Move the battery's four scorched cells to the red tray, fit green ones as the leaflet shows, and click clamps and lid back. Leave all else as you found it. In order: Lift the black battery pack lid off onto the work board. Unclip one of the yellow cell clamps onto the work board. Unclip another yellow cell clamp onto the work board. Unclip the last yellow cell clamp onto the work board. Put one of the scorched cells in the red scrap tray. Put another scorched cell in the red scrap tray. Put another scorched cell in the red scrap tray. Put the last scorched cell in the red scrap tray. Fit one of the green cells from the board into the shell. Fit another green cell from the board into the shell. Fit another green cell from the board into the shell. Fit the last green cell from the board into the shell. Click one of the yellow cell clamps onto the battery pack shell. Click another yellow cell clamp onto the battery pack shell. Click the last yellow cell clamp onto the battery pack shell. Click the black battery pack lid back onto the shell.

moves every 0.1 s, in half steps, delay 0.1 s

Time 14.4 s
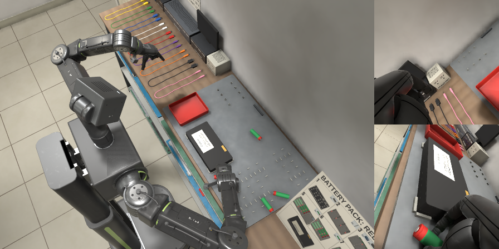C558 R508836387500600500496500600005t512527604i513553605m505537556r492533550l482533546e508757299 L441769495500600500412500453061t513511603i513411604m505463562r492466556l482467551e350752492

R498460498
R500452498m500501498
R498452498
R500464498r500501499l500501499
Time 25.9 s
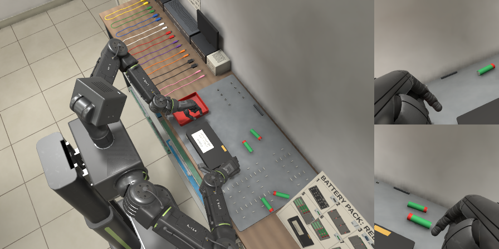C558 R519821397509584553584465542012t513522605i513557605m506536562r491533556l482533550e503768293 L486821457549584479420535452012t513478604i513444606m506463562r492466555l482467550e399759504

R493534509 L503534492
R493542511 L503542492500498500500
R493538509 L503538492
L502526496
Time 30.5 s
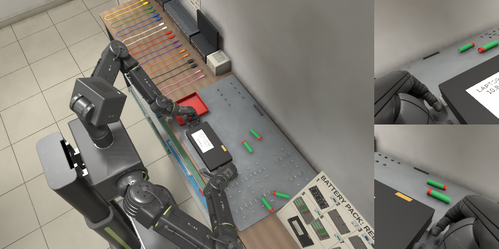C558 R514834396488589544581483556011t524522604i513556605m506537562r491533556l482533550e504769295 L481833455531589467409517462012t521478605i513444605m506463562r492466555l482467550e399761503

R476492496482482525500 L485492481488518529500t494500500e516462503
R478494506t495500500 L494494478493512519500e522476500
R483496511493494509500 L502496480e520494498
R487498515 L506498479
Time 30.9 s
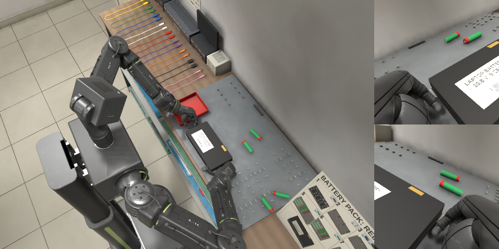C558 R510833395473590535577498564012t513522605i513556605m506537562r491533556l482533550e507761297 L479833452514590459405501470012t513478605i512444605m506463562r492466555l482467550e400755504

R487498517 L507498481
R489486513 L507486485
R491470509 L503470488
R491456509i500502501 L503458488e494486502
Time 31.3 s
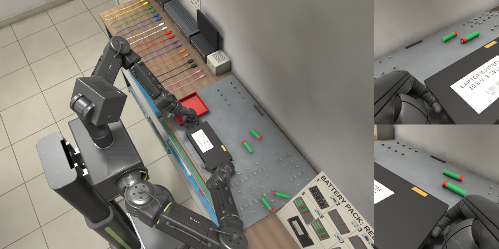C558 R509832396473591533577500564011t513522605i513555604m506537562r491533556l482533550e508760299 L479832450513591460405500469011t513478605i513446605m506463562r492466555l482467550e402755504

R490450507e504468500 L501452488i500496501e492486503
R490460507i500504502 L501460488
R491474509502496502500i500505502 Li500495502
R493488509 Li500494502
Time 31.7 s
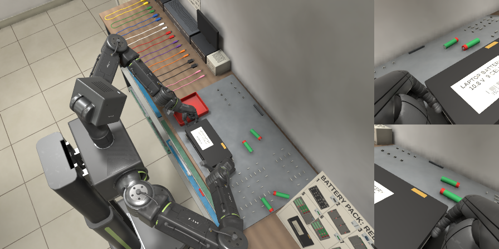C558 R509826396473591533577500563011t513522605i513554605m506537562r491533556l482533550e508756298 L479826450513591460405500469011t513478605i513446604m506463562r492466555l482467550e400752504

Ri500506501
Li500494501
Ri500506501 Li500494501
hold
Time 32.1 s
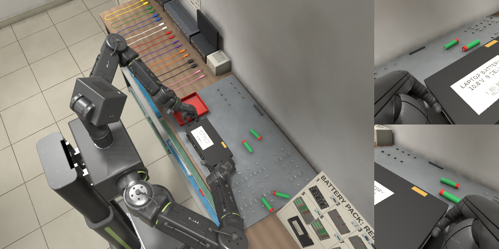C558 R509825396473590533577500564012t513522605i512555605m506537562r491533556l482533550e508755298 L479825450513591460405500469012t513478605i512445605m506463562r492466555l482467550e400752504

Ri501506501 Li501494501
hold
R490498507 L503498486
R497498488 L510498467i501495500
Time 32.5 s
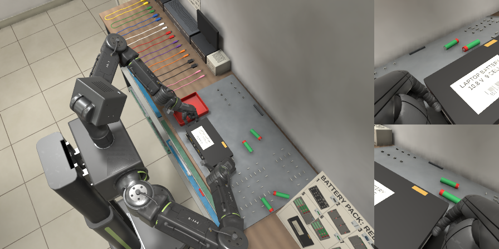C558 R509825396473591533577500563012t513522605i512557606m506537562r491533556l482533550e508755298 L479825450513591460405500469012t513478605i512443606m506463562r492466555l482467550e400752504

R509498463 L520498440496504500500
R519498434502496502500 L531498411
R528498414i502503500 L538496391e604526474
R533498401e442484422 L543496378e618528465
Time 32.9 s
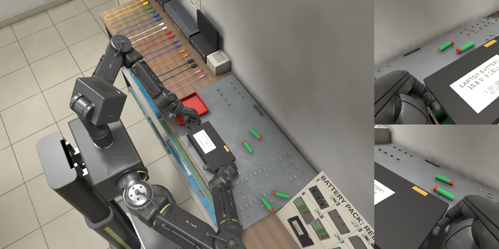C558 R512825389473591532577501563013t513522605i512558606m506537562r491533556l482533550e505754293 L482825443512591460405499469012t513478605i512443605m506463562r492466555l482467550e405753503

R534498397502496504500e434490421 L543496374e623526457
R534498395e428500423 L545496374496504500500i501495502
R534498395e429504431 L545496374
R534498395 L545496374i502496502
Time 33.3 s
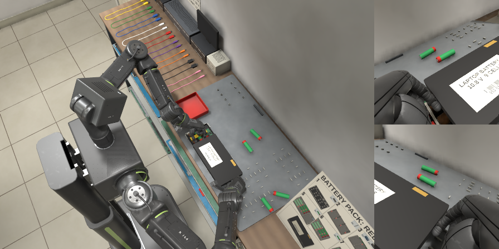C558 R518825372471590532577502564012t513522605i512556605m506537562r491533556l482533550e495752280 L488825426511591459405498469013t513478605i512442605m506463562r492466555l482467550e422757498

R534498395500498502500 L545496374
R534498395i502505502 L542496372e604528418
R534498397 L545494374496502498500i502498500e598524412
R534496397500496502500 L543496374e593520405
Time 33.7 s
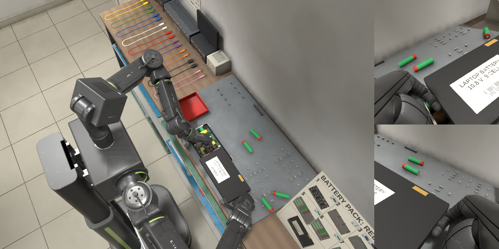C558 R524825354471590532577503563012t513522605i512556605m506537562r491533556l482533550e483753271 L495825409510591459405497469013t513478605i512442606m506463562r492466555l482467550e438761488

R532498399 L545496376496502500500i502498500
R528508414 L538506391i502497501
R519522432 L531518411
R509534461 L519532438i502496501
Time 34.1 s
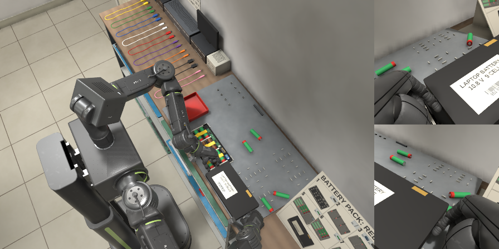C558 R531825338470590532577503563012t513522605i512557605m506537562r491533556l482533550e475753266 L501825392509591459405496469012t513478605i512444605m506463562r492466555l482467550e451763474

R499542484500496502500 L511540463
R494546500 L504544478
R490546507i503503501 L503544486i502494502e503530482
R491536509 L503532486
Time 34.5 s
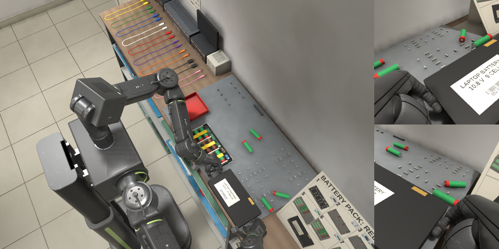C558 R533831334470590532577503564012t513522605i512557605m506537562r491533556l482533550e477754267 L503831387509591459405495469011t513478605i513445605m506463562r492466555l482467550e454769468

L501520488i502493502
L501506488i503494501
Li503494501
hold
